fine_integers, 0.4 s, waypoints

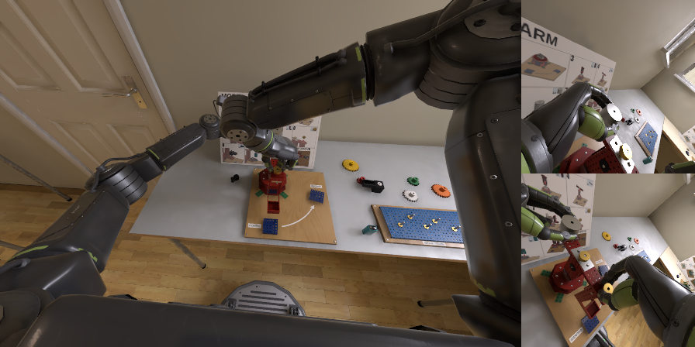R 436 -9 1016, -1 2 -100, 50 -87 -2, 14, tips 20 33 124, 23 60 125, 7 65 126, -10 42 59, -21 40 54. L 594 -5 1020, -33 -91 -24, -94 34 0, 32, tips 15 -22 124, 23 -69 125, 6 -69 125, -10 -43 56, -22 -42 51. Base. Head 5 50. Camera 101 9 1394, 63 5 -77, 8 -100 0
43601,-946,101635,-30142,-8042,0,1449,1969,3318,12350,2324,6007,12499,673,6527,12605,-1041,4186,5917,-2147,4039,5388,59385,-528,102022,10893,-15611,8525,3192,1544,-2193,12428,2327,-6877,12488,645,-6894,12534,-1006,-4316,5584,-2183,-4190,5121,0,0,0,835,8799

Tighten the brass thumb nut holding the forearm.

43045,-736,101487,-29975,-8276,300,1694,2023,3127,12310,2335,6180,12517,737,6864,12626,-1039,4170,5782,-2139,4021,5241,59455,-625,101952,10906,-15591,8535,1730,1712,-4366,11909,2253,-6152,12328,620,-6299,12382,-1018,-4346,5561,-2118,-4111,5203,13,12,0,809,8802
